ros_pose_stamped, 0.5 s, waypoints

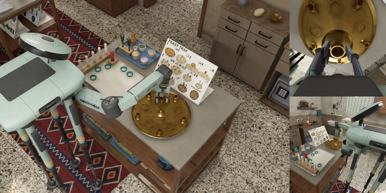R 590 -395 959, 0 0 -100, 54 -84 0, 46. Base. Camera -315 -1086 2377, 46 43 -78, 69 -73 1
pose: {position: {x: 0.5900, y: -0.3953, z: 0.9592}, orientation: {x: 0.959, y: 0.284, z: 0.001, w: 0.001}}
gripper: {position: 0.0457}
base: {forward: 0.0000, left: 0.0000, turn_left: 0.000}

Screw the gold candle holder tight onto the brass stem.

pose: {position: {x: 0.5899, y: -0.3953, z: 0.9587}, orientation: {x: 0.677, y: 0.736, z: 0.002, w: 0.000}}
base: {forward: 0.0000, left: -0.0001, turn_left: 0.000}
